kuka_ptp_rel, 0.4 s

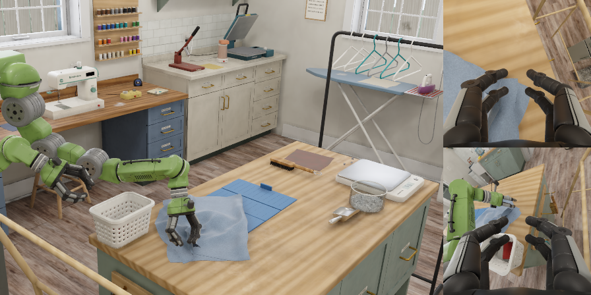R joints -51 -43 95 72 12 -80 158, 445 180 1178, 66 53 -53, 28 -83 -48, 28, tips 19 -22 146, 18 22 147, -18 22 147, -18 -22 147. L joints 29 29 36 36 55 -104 74, 672 410 985, 41 -22 -89, -37 -93 6, 30, tips 18 23 147, 18 -23 146, -18 -23 147, -18 23 146. Torso joints 782. Camera 1706 -711 1924, -58 73 -36, 77 64 5

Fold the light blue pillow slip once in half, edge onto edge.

R: GRIP(28.3)
L: PTP_REL {A1 -1.83, A2 0.00, A3 -1.11, A4 -1.12, A5 -0.80, A6 3.19, A7 3.37}
L: GRIP(29.9)
